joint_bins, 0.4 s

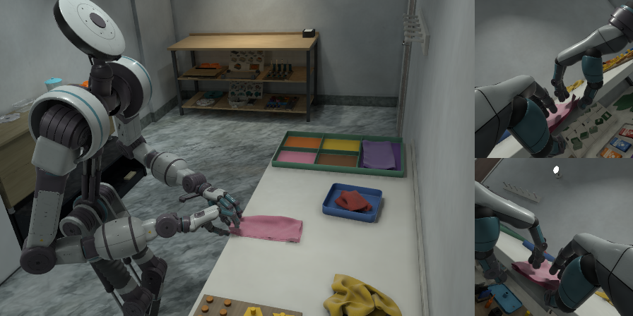R joints -10 12 -25 122 -24 -13 24, 465 24 22, 65 27 -71, 66 26 71, 32, tips 22 32 153, 30 84 155, 6 85 155. L joints -12 33 -19 122 34 -3 -16, 451 104 7, 60 -37 -71, -60 38 -70, 51, tips 22 -22 153, 30 -94 155, 6 -94 154. Torso joints 530. Base. Camera 842 -1306 1024, -21 87 -45, 98 20 -7

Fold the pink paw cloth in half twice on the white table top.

128 130 128 132 129 125 128 33 127 132 128 128 122 128 128 123 128 138 126 125 122 129 125 129 108 128 128 128 128 129 128 128 128 128 128 128 128 128
